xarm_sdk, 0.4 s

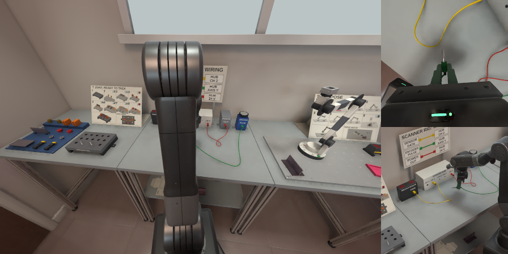R 497 -60 110, 10 9 -99, 63 -78 0, 12. Base. Head -6 36. Camera -82 -9 589, 80 -8 -59, -10 -100 0
arm.set_servo_cartesian([497.2, -60.0, 109.8, -179.7, -7.7, 39.1])
arm.set_gripper_position(95)
base.move(0.0, 0.0, 0.0)
head.move(-5.6, 36.1)

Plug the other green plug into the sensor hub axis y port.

arm.set_servo_cartesian([585.2, -112.5, 93.6, -179.9, -7.7, 3.5])
arm.set_gripper_position(50)
